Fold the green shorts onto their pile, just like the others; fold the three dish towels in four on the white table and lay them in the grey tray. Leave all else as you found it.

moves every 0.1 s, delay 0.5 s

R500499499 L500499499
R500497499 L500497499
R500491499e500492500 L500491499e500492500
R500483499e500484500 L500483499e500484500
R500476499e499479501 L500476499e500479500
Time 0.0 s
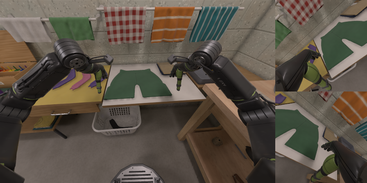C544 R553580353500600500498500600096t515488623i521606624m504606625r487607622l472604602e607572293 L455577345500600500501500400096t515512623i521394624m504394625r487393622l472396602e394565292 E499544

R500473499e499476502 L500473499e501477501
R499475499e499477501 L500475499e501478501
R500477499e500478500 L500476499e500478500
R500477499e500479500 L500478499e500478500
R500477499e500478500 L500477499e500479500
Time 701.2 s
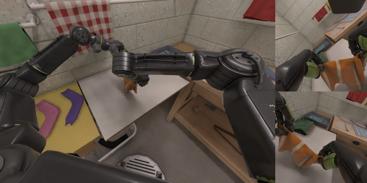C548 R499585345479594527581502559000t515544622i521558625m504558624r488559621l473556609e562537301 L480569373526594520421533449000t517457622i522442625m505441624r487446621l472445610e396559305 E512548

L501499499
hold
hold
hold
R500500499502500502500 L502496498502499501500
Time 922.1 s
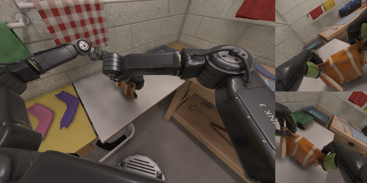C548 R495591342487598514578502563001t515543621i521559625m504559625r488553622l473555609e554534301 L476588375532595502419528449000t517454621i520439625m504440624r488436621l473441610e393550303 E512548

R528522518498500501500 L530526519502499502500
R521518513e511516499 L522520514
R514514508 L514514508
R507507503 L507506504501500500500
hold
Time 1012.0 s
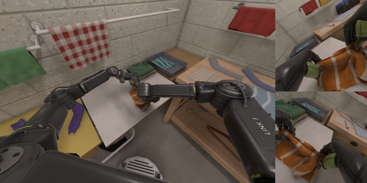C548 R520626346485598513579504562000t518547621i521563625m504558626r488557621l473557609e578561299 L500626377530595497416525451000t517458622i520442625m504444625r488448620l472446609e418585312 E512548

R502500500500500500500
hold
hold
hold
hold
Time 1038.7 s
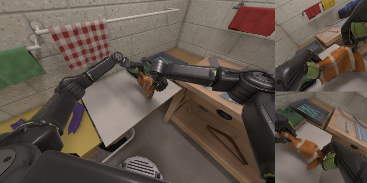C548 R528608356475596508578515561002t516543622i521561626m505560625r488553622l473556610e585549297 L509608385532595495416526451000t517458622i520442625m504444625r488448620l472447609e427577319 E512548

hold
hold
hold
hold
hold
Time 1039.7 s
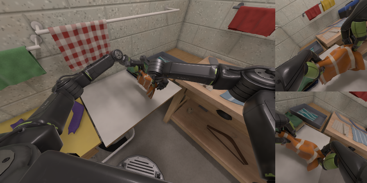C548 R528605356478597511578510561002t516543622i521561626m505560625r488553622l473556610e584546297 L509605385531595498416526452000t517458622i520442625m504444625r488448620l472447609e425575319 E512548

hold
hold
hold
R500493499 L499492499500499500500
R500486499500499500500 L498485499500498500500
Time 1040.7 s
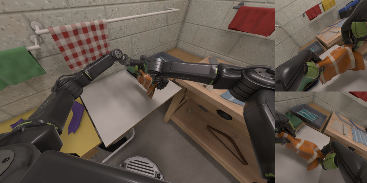C548 R528603356478597511578510561002t516543622i521561626m505560625r488553622l473556610e584546297 L508603385531595498417526451000t517458622i520442625m504444625r488448620l472447609e425574319 E512548

R501477500 L496476499501497500500
R501477499501499500500 L497477499501498500500
R501478499501499500500 L497479499501498501500
R500481499 L497481499500498501500
R500484499500499500500 L498484499500498500500
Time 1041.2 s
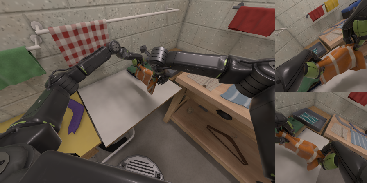C548 R527593357477597511577510563002t516543622i521561626m505560625r488553622l473556610e584540296 L506593386530595499418526448000t517458622i520442625m504444625r488448620l472447609e422568320 E512548

R500490499 L499489499
hold
L500499499
hold
hold
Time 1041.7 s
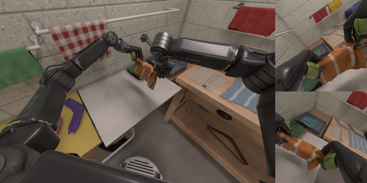C548 R527581357476597511575511565002t516543622i521561626m505560625r488553622l473556610e585535295 L504581386530595502421526445000t517458622i520442625m504444625r488448620l472447609e421563320 E512548

B503498500
B510492499
B519485498
R505501502500500501500 B528478497
B537471497
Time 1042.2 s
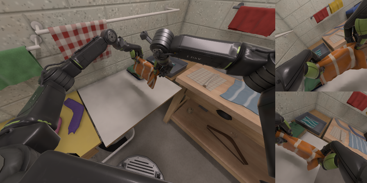C548 R527580357477597511575511566002t516543622i521561626m505560625r488553622l473556610e584534294 L504580386530595502421526444000t517458622i520442625m504444625r488448620l472447609e421562320 E512548

B543466496
B548463495
B550461495
B550460496
B549461496
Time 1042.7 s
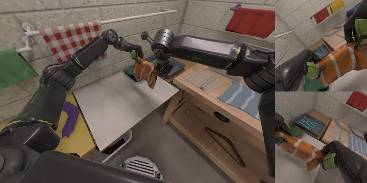C548 R528580358476597511575510566002t516543622i521561626m505560625r488553622l473556610e584534294 L505579387530595502421526444000t517458622i520442625m504444625r488448620l472447609e421562320 E512548

B547463495
B542467496
B535472497
R499498497 B527479497
B518486498
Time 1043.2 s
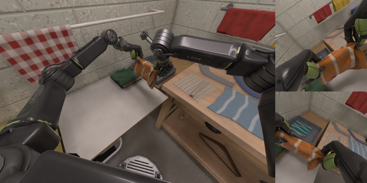C548 R527580357476596511575511566002t516543622i521561626m505560625r488553622l473556610e582534292 L504580386530595502421526444000t517458622i520442625m504444625r488448620l472447609e418562317 E512548

B509494499
B506498499
B513498498
B525495496
B535493494
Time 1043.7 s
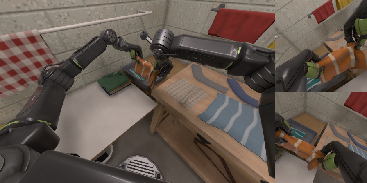C548 R526580356476596511575511566002t516543622i521561626m505560625r488553622l473556610e582534292 L503580385530595502421526444000t517458622i520442625m504444625r488448620l472447609e418562318 E512548

B542491492
B546490492
B546490492
B542492493
B535493494
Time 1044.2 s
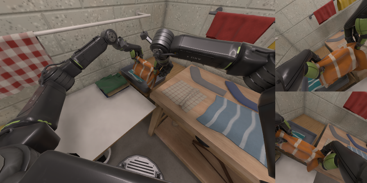C547 R527579358477597512575510566002t516543622i521561626m505560625r488553622l473556610e586534297 L504579387531595503421527444000t517458622i520442625m504444625r488448620l472447609e423562323 E512548

B525495496
B514497497
hold
hold
hold
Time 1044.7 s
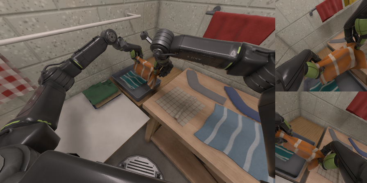C548 R527580357476596511575511566002t516543622i521561626m505560625r488553622l473556610e583534292 L504580386530595502421526444000t517458622i520442625m504444625r488448620l472447609e419562317 E512548

hold
hold
hold
hold
hold
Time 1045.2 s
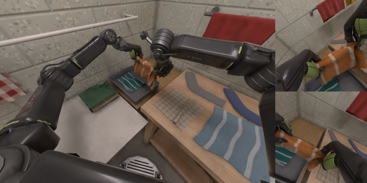C548 R527579356476596512575511566002t516543622i521561626m505560625r488553622l473556610e585534294 L503579386530595502421526444000t517458622i520442625m504444625r488448620l472447609e420562320 E512548

hold
hold
hold
hold
hold
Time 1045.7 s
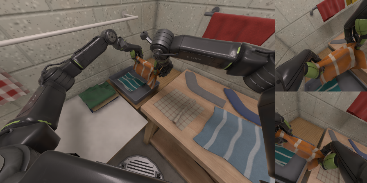C548 R527580357476596511575511566002t516543622i521561626m505560625r488553622l473556610e584534294 L504580386530595502421526444000t517458622i520442625m504444625r488448620l472447609e421562320 E512548

hold
hold
hold
hold
hold
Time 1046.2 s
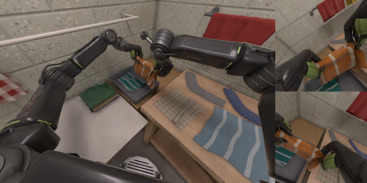C548 R527580357476596511575511566002t516543622i521561626m505560625r488553622l473556610e585534294 L504580386530595502421526444000t517458622i520442625m504444625r488448620l472447609e421562320 E512548

hold
hold
R501502499e499504501 L501502498e502503501
R501510499e499511501 L501509498e502511501
R501518498e499519501 L501518499e502519501
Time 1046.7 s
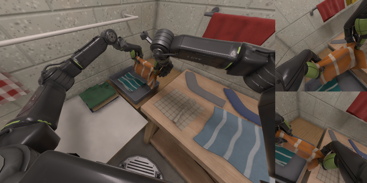C548 R527580357476596511575511566002t516543622i521561626m505560625r488553622l473556610e585534294 L504580386530595502421526444000t517458622i520442625m504444625r488448620l472447609e421562320 E512548

R500523498e500524501 L501524499e502523501
R501524499e500524501 L501524498e502523500
R501519499e500520501 L500519498e501520501
R501517499e499519500 L500516499e502518501
R501514498e499518500 L500513499e503517502
R501508498e499513500 L501508498e503513502
hold
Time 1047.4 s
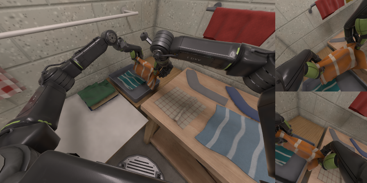C548 R527581357476596511575511566002t516543622i521561626m505560625r488553622l473556609e585535295 L504581386530595502421526444000t517458622i520442625m504444625r488448620l472447609e421563320 E512548

L501498499
hold
hold
hold
hold
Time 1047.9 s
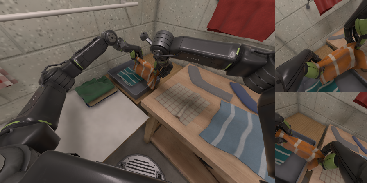C548 R527580357476596511575511566002t516543622i521561626m505560625r488553622l473556610e585534294 L504580386530595502421526444000t517458622i520442625m504444625r488448620l472447609e421563320 E512548

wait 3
R493500501 L492499500500499500500
R485500503500499500500 L484500501501498500500
R479500504500498500500 L478500502501498500500
R476500504 L475500503501497500500
R475501504501499501500 L473500504501497500500
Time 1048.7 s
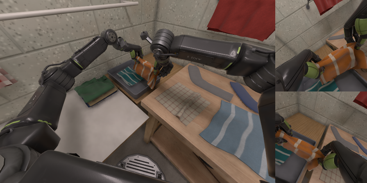C548 R527580357476596511575511566002t516543622i521561626m505560625r488553622l473556610e585534294 L504580386530595502421526444000t517458622i520442625m504444625r488448620l472447609e421562320 E512548

R474501505501498501500 L472501504501497500500
R473500505 L472501504501497500500
R472500505500498500500 L471500504501496500500
R472501506500498501500 L469500504501496500500
R472501506501498501500 L469500504501497500500e486498492
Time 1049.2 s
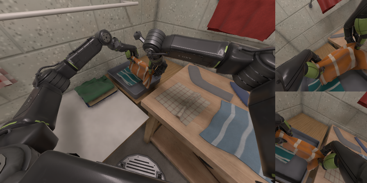C548 R519580359476596510573511567002t516543622i521561626m505560625r488553622l473556610e577534297 L495580388530595504423527442000t517458622i520442625m504444625r488448620l472447609e416563318 E512548

R472500505501498501500 L471501504500497500500
R473500505 L472500503501497501500
R475500505501498500500 L473500503501497501500
R477501504501498500500 L475500503501497500500
R480500504 L479500503501497500500
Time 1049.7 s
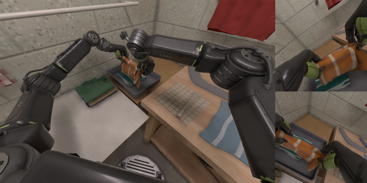C548 R504581363475596510571512569002t516543622i521561626m505560625r488553622l473556610e564535300 L479581391530595508427528437000t517458622i520442625m504444625r488448620l472447609e407565313 E512548

R484500503500499501500 L482500502
R491499501 L490499500500499500500
hold
hold
L501499499
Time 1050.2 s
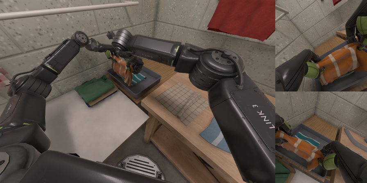C548 R490582367474596509568512572002t517543622i521561626m505560625r488553622l473556610e549536301 L464582394529595511431529434000t516458622i520442625m504444625r488448620l472447609e401564309 E512548

hold
hold
hold
R501499498
hold
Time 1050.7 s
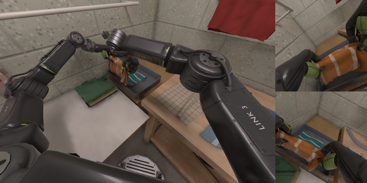C548 R485582368473596509568512573002t517543622i521561626m505560625r488553622l473556610e544537300 L459582395529595511432529432000t516458622i520442625m504444625r488448620l472447609e400564308 E512548

hold
hold
hold
hold
hold
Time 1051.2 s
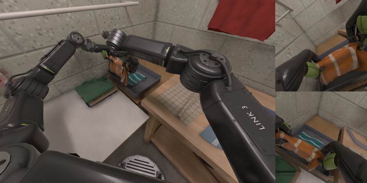C548 R485582368473596509568512573002t517543622i521561626m505560625r488553622l473556610e544537300 L459583395529595511432529432000t516458622i520442625m504444625r488448620l472447609e400564308 E512548

hold
hold
hold
R508509504501500500500 L508508505502498500500
R516519511502499500500 L517519512503497499500
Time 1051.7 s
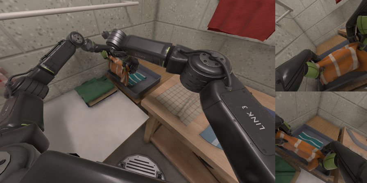C548 R485583368473596509568512572002t517543622i521561626m505560625r488553622l473556610e544537300 L459583395529595511432529432000t516458622i520442625m504444625r488448620l472447609e400564308 E512548

R525527519502499500500 L526528518503497499500
R531530523502499500500 L530530523503497499500
R534530526502499499500e512526504 L533529526503497499500
R535528527502500499500e510529502 L535528526503497498500
R533528525502500500500 L534528525503496499500
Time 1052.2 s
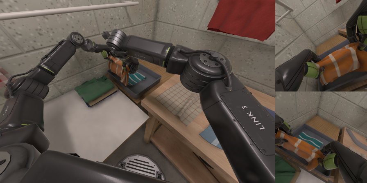C548 R486584369473596509568512573002t517543622i521561626m505560625r488553622l473556609e545538301 L460584396529595513433530432000t516458622i520442625m504444625r488448620l472447609e400565308 E512548

R532528524503499500500 L531529524503496499500
R528527521 L527527521504497499500
R523524517502499500500 L523524517504497499500
R515517510503499499500 L515517510503496499500
R508510504 L508510504503497499500
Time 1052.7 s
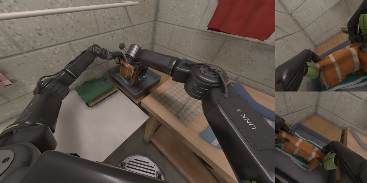C548 R501600382474596512567509574002t517543622i521561626m505560625r488553622l473556609e552550302 L476600409531593518437535430000t516458622i520442625m504444625r488448620l472447609e415572315 E512548

R503504500 L503504500
L501500499501499500500
hold
L501497498
hold
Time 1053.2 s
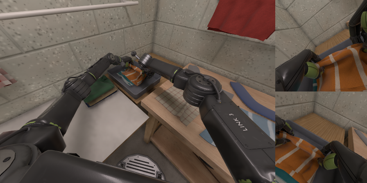C548 R514614392474596514565506575002t517543622i521561626m505560625r488553622l473556610e553558302 L488614420532592525443539428000t516458622i520442625m504443625r488448620l472447609e434577320 E512548

hold
hold
hold
R501498498
hold
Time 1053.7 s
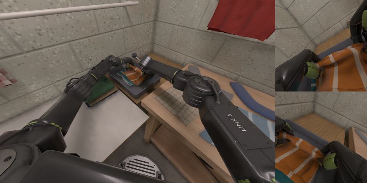C548 R515615393475596515565505575002t517543622i521561626m505560625r488553622l473556610e553559302 L489615420532591527444541428000t516458622i520442625m504443625r488448620l472447609e435578320 E512548

hold
R501498498
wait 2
R502501499 L501501498
R502504499 L501503498501500501500
R502505499 L502503499
R502504499m500493497 L502501499501500501500
R502501499t500510496i499488496m500494498r500501500l500501500 L503499499501499501500t500490496i500510496m500504498r500498501l500498500
R503499500t499496500i499497498m500501499r500508500l500506500 L503499500t499503501i501501499m500497500r500492501l499492501
R504499501t498486502i500504499m500505500r500511500l500511500 L504497501501498500500t499514502i501492500m500490500r500486501l500487500
